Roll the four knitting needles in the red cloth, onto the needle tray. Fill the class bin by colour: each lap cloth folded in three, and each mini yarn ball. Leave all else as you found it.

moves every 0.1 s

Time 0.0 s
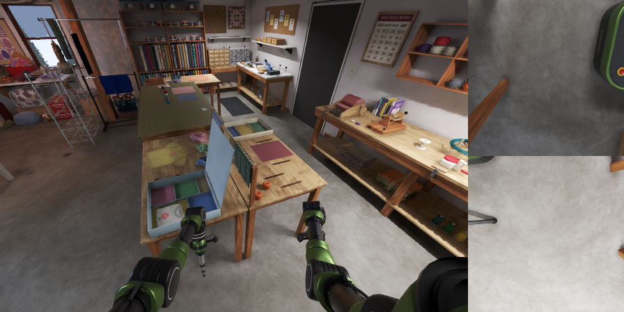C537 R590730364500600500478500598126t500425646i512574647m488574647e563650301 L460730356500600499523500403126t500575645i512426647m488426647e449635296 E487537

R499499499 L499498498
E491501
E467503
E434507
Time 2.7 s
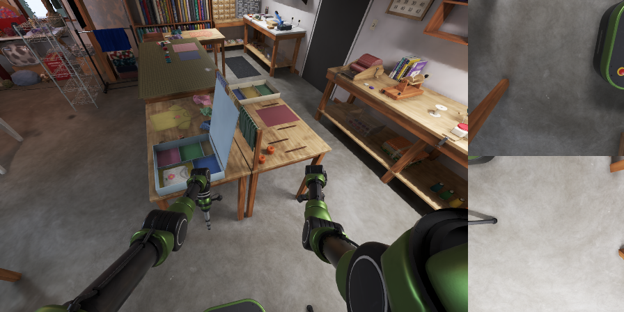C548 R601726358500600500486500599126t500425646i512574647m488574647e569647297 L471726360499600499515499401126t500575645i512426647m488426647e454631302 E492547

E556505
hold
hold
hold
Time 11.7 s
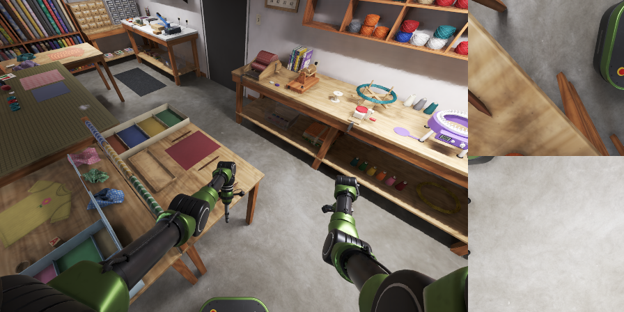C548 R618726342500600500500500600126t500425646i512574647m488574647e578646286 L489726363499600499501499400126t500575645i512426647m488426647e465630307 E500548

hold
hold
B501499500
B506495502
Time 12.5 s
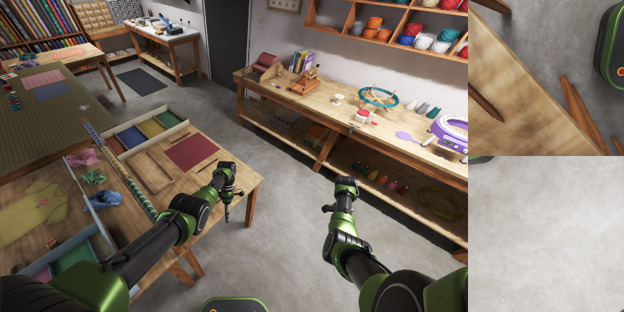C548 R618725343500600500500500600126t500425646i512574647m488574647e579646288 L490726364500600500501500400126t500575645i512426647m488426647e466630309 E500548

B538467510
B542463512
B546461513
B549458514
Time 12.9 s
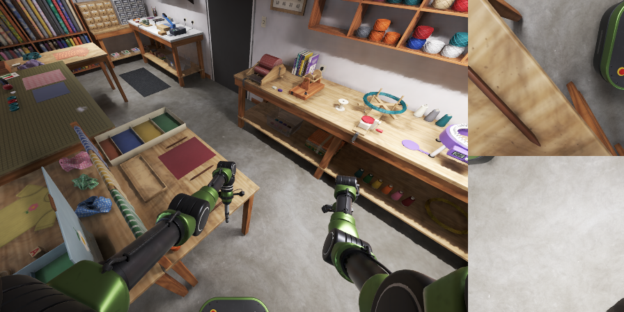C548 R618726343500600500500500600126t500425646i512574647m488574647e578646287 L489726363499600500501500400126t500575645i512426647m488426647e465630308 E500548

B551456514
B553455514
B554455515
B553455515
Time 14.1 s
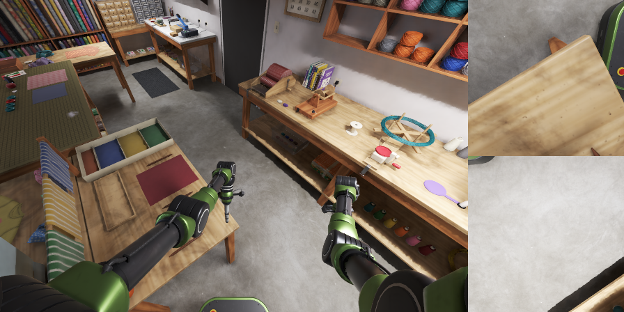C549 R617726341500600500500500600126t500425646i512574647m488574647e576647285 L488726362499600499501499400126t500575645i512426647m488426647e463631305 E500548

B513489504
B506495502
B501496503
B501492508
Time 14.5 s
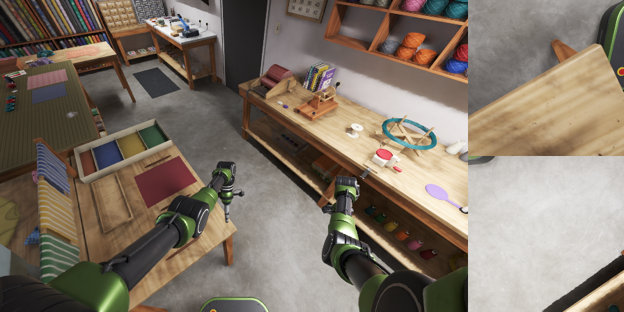C549 R617726341500600500500500600126t500425646i512574647m488574647e577647285 L489726362499600499501499400126t500575645i512426647m488426647e464631306 E500548

B502485515
B504479521
B505472527
B507465533
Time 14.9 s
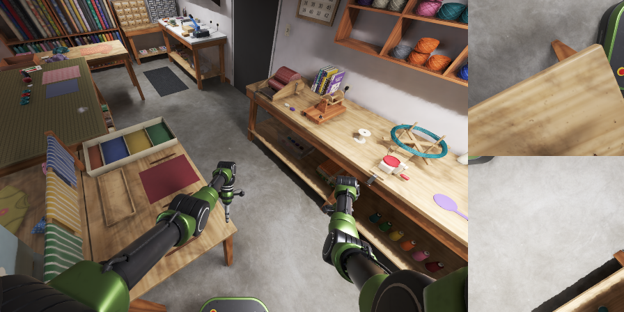C548 R618725343500600500500500600126t500425646i512574647m488574647e579646287 L490726363500600500501500400126t500575645i512426647m488426647e466630308 E500548

B508460539
B509455544
B509451549
B510447553
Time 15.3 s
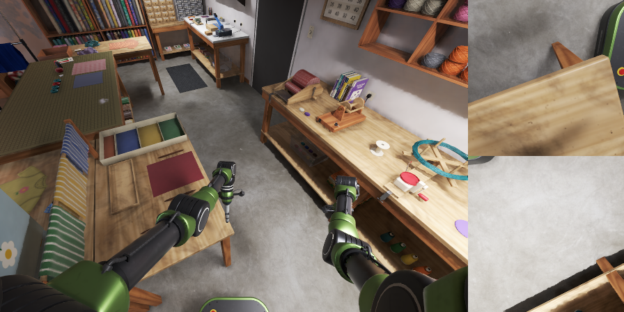C548 R618726342500600500500500600126t500425646i512574647m488574647e578646287 L489726363499600499501499400126t500575645i512426647m488426647e465630308 E500548

B512444555
B513441558
B513440560
B513439561
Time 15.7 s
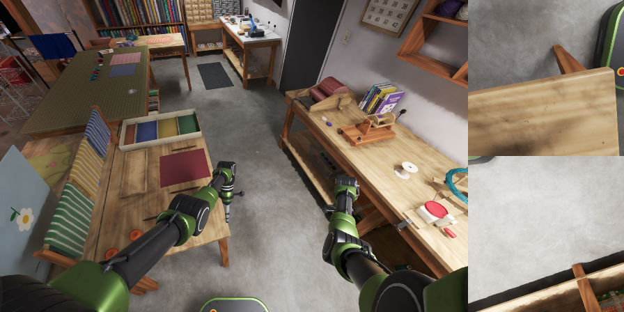C548 R618726343500600500500500600126t500425646i512574647m488574647e578646287 L489726363499600499501499400126t500575645i512426647m488426647e465630308 E500548

B513438561
R498498499 B513438561
B513440560
B512442558
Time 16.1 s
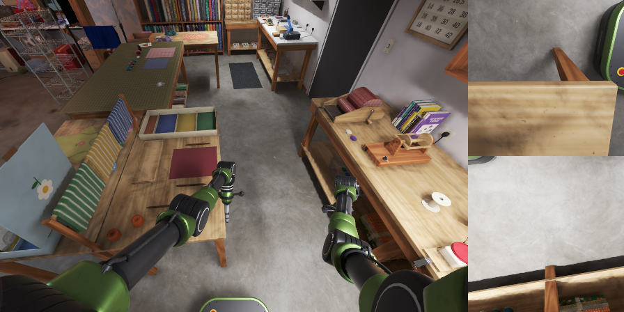C548 R617726343500600500500500600126t500425646i512574647m488574647e577646287 L489726363499600499501499400126t500575645i512426647m488426647e464630308 E500548

B511444555
B511447552
B510452548
B509457543
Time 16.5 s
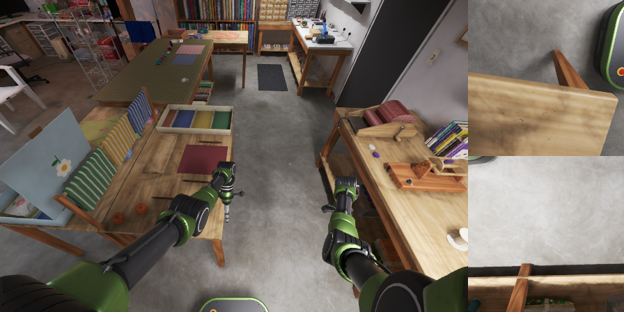C548 R617726342500600500500500600126t500425646i512574647m488574647e577646287 L488726363499600499501499400126t500575645i512426647m488426647e464631307 E500548

B507462538
B506467533
B505473526
B504479520
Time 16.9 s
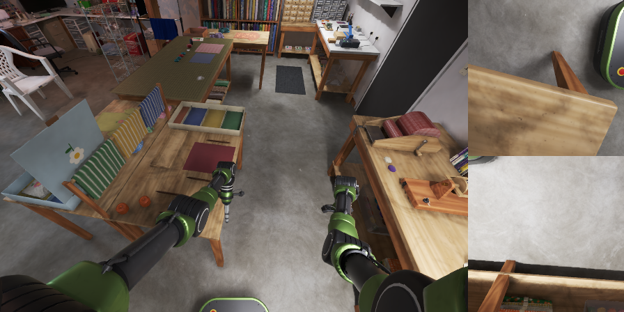C548 R617726342500600500500500600126t500425646i512574647m488574647e577646286 L488726363499600499501499400126t500575645i512426647m488426647e464631307 E500548

B502486514
B501493507
B500497504
B500495508
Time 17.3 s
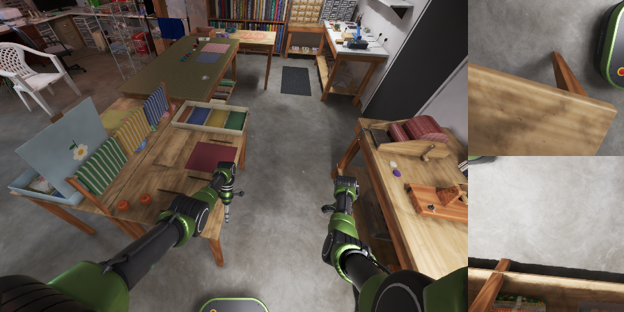C548 R617726342500600500500500600126t500425646i512574647m488574647e577646286 L488726363499600499501499400126t500575645i512426647m488426647e464631307 E500548

B500489516
B501482525
B501476534
B501471541
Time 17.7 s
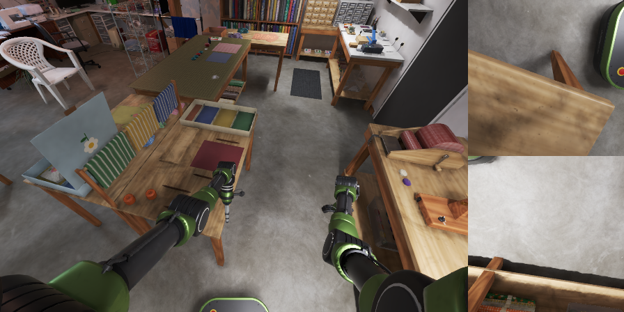C548 R619725342500600500500500600126t500425646i512574647m488574647e579646287 L490726363500600499501499400126t500575645i512426647m488426647e466630308 E500548

B502466548
B503462555
B503458562
B503455567
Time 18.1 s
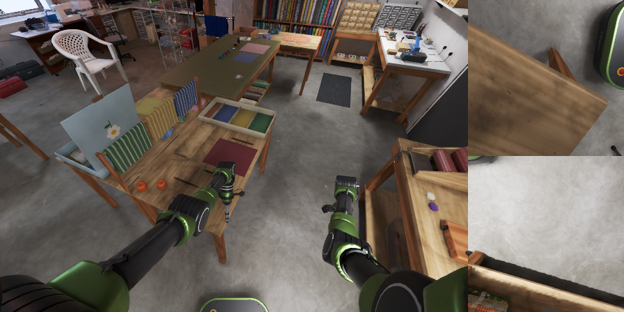C548 R618726342500600500500500600126t500425646i512574647m488574647e578646287 L489726363499600499501499400126t500575645i512426647m488426647e465630308 E500548

B504451571
B505448575
B505446579
B505445581
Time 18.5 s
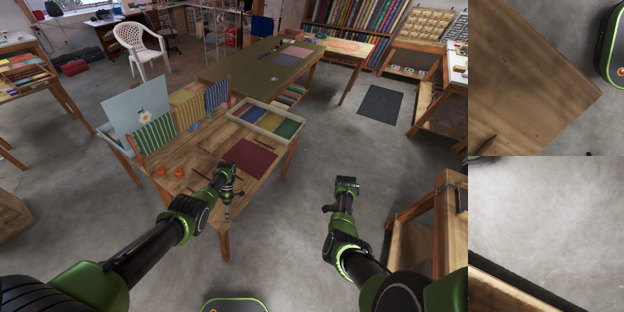C548 R618726343500600500500500600126t500425646i512574647m488574647e578646287 L489726363499600499501499400126t500575645i512426647m488426647e465630308 E500548

B505444582
B505443583
B505443583
B505444581
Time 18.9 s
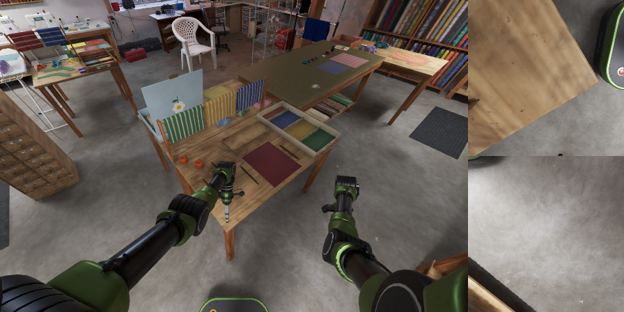C548 R618726343500600500500500600126t500425646i512574647m488574647e578646287 L489726363499600499501499400126t500575645i512426647m488426647e465630308 E500548

B505446578
B505448576
B504451572
B504454568
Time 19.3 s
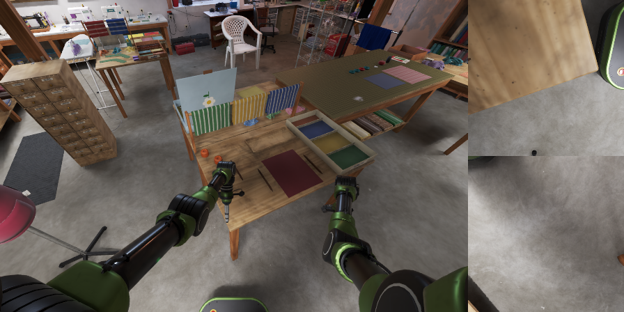C548 R617726343500600500500500600126t500425646i512574647m488574647e577646287 L489726363499600499501499400126t500575645i512426647m488426647e464630308 E500548

B503458562
B503461556
B502466549
B502471542
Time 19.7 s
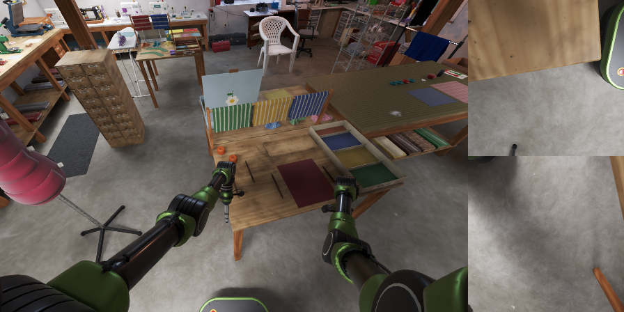C548 R617726342500600500500500600126t500425646i512574647m488574647e577646287 L489726363499600499501499400126t500575645i512426647m488426647e464631307 E500548

B501477534
B501482527
B500488519
B500493510
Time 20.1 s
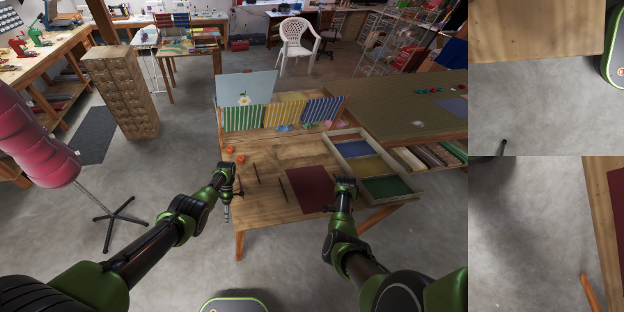C548 R617726342500600500500500600126t500425646i512574647m488574647e577646286 L488726363499600499501499400126t500575645i512426647m488426647e464631307 E500548

B500497503
B501495500
B503489501
B504482502
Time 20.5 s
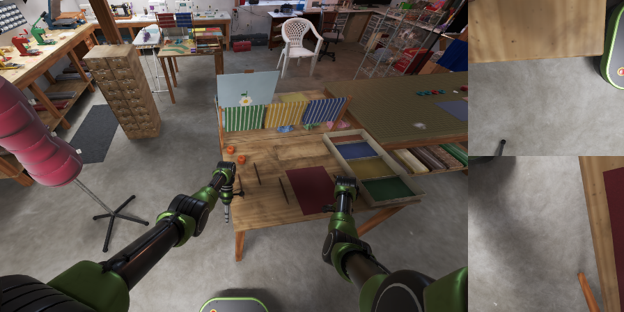C548 R619725342500600500500500600126t500425646i512574647m488574647e579646287 L490726363500600500501500400126t500575645i512426647m488426647e466631308 E500548

B505476503
B507470503
B508464504
B509460505
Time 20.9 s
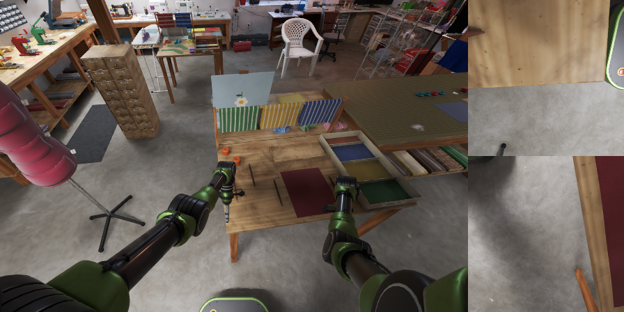C548 R618726342500600500500500600126t500425646i512574647m488574647e578646287 L489726363500600499501499400126t500575645i512426647m488426647e465630307 E500548

B510456506
B511451507
B512447507
B513444507
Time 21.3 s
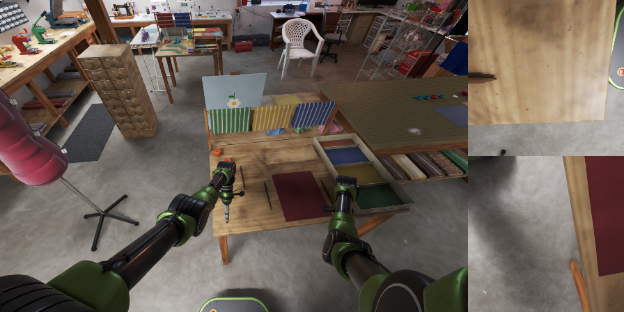C548 R618725342500600500500500600126t500425646i512574647m488574647e579646287 L490726363500600499501499400126t500575645i512426647m488426647e466630308 E500548

B514442508
B514440508
B514438508
B514437508
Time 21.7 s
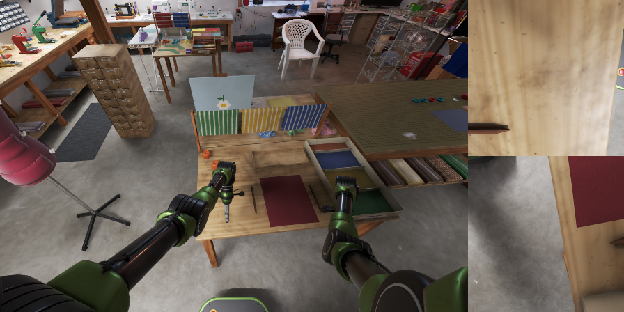C548 R618726342500600500500500600126t500425646i512574647m488574647e578646287 L489726363499600499501499400126t500575645i512426647m488426647e465630307 E500548

B515436509
B515436508
B514437508
B514439508
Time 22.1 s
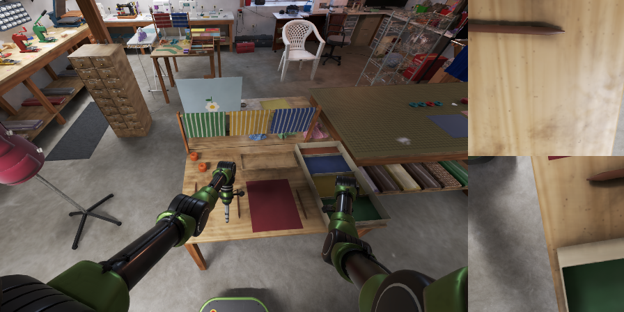C548 R618726342500600500500500600126t500425646i512574647m488574647e577646287 L489726363499600499501499400126t500575645i512426647m488426647e465631307 E500548

B514441508
B513444507
B512447507
B511451507
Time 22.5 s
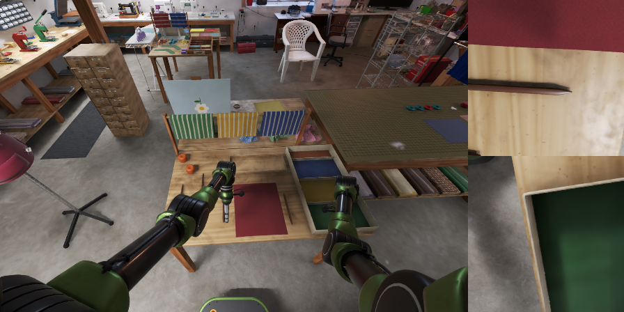C548 R617726342500600500500500600126t500425646i512574647m488574647e577646286 L489726363499600499501499400126t500575645i512426647m488426647e464631307 E500548

B510455506
B509459505
B508464505
B507469504
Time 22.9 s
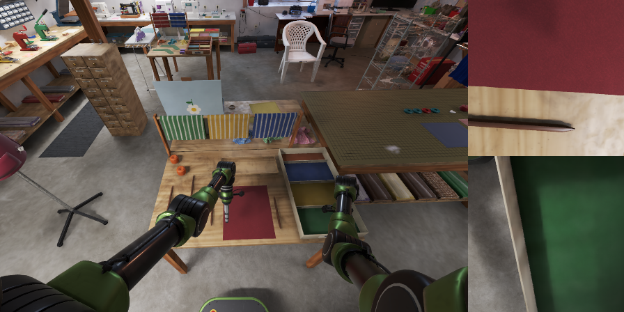C548 R617726342500600500500500600126t500425646i512574647m488574647e577646286 L488726363499600499501499400126t500575645i512426647m488426647e464631307 E500548

B506475503
B505481502
B503487502
B501493501
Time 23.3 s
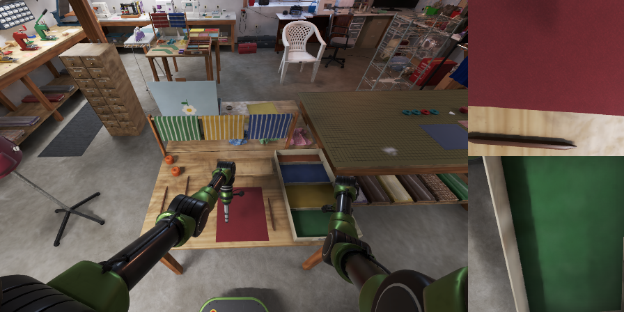C548 R617726342500600500500500600126t500425646i512574647m488574647e576646286 L488726363499600499501499400126t500575645i512426647m488426647e463631307 E500548

hold
hold
hold
hold
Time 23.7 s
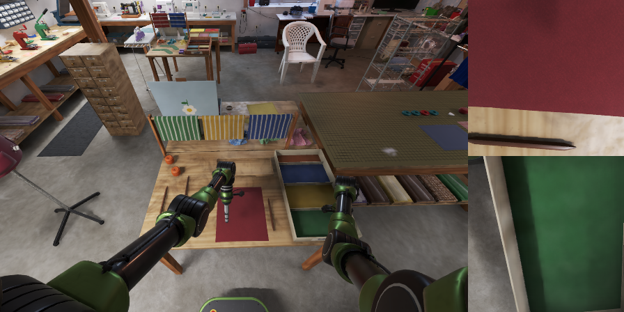C548 R618726342500600500500500600126t500425646i512574647m488574647e578646287 L489726363499600499501499400126t500575645i512426647m488426647e465631307 E500548

hold
hold
B505498500
B515496501
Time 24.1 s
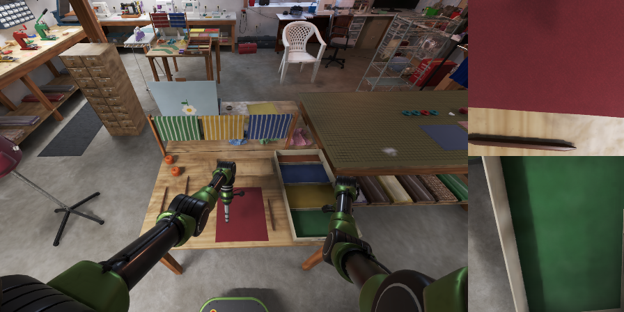C548 R618726343500600500500500600126t500425646i512574647m488574647e578646287 L489726363499600500501500400126t500575645i512426647m488426647e465631308 E500548

B525493502
B534491502
B541489503
L500501502 B545487503
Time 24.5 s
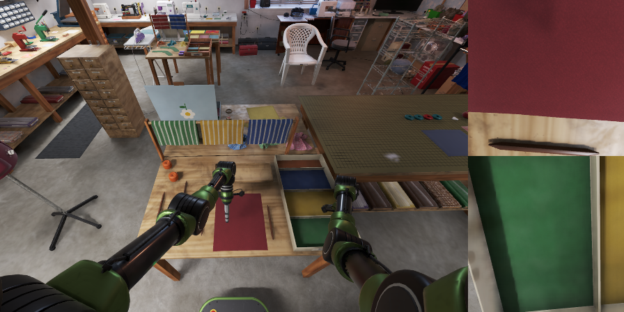C548 R618726343500600500500500600126t500425646i512574647m488574647e578646288 L489726364499600500501500400126t500575645i512426647m488426647e465630309 E500548

B547486503
B546487503
B543488503
B537490503
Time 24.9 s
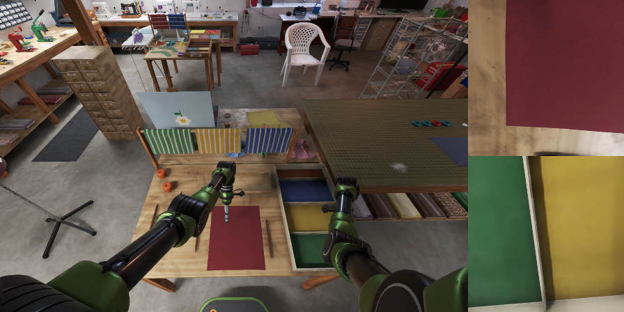C549 R617726342500600500500500600126t500425646i512574647m488574647e577646285 L489726362499600499501499400126t500575645i512426647m488426647e464631306 E500548

B529492502
B520495501
B510497501
hold
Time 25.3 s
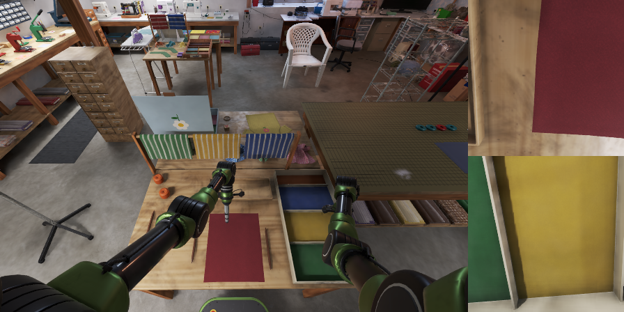C549 R617726341500600499500501600126t500425646i512574647m488574647e577647284 L489727361499600499501499400126t500575645i512426647m488426647e464631304 E500548

hold
hold
hold
hold
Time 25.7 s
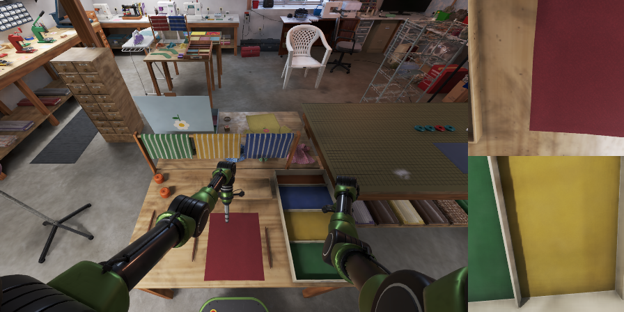C548 R618725343500600500500500600126t500425646i512574647m488574647e578646288 L489726363499600500501500400126t500575645i512426647m488426647e465631308 E500548

hold
hold
hold
hold
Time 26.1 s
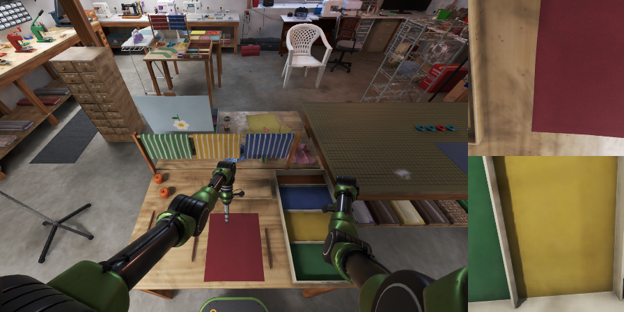C548 R618726342500600500500500600126t500425646i512574647m488574647e578646286 L489726362499600499501499400126t500575645i512426647m488426647e465631306 E500548

R499498498
hold
hold
hold
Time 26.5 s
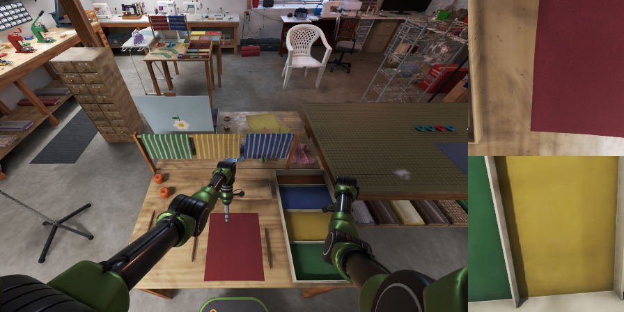C548 R618726342500600500500500600126t500425646i512574647m488574647e578646287 L489726363499600499501499400126t500575645i512426647m488426647e465631307 E500548

hold
hold
hold
hold
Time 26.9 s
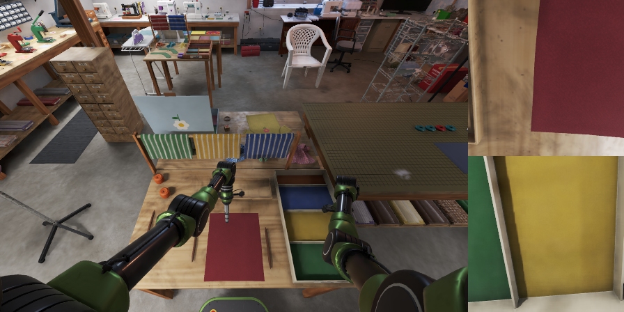C548 R618726342500600500500500600126t500425646i512574647m488574647e578646287 L489726363499600499501499400126t500575645i512426647m488426647e465631307 E500548

hold
hold
hold
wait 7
R494499498502497500500t500506500i500494500m500494500 L494498499502503499500t500494500i500506500m500506500
